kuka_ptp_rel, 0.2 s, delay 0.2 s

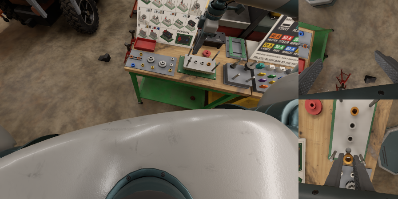R joints 95 62 -92 117 93 -90 -11, 521 -348 127, 0 0 -100, -91 41 0, 23. L joints 107 39 -88 85 -78 103 -133, 657 267 294, 0 0 -100, 0 100 0, 128. Torso joints 678. Head -10 69. Camera 111 -11 550, 35 -6 -93, -17 -98 0

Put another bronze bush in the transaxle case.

R: PTP_REL {A1 -1.84, A2 0.12, A3 -0.71, A4 0.21, A5 -1.83, A6 1.69, A7 0.08}
R: GRIP(0.0)
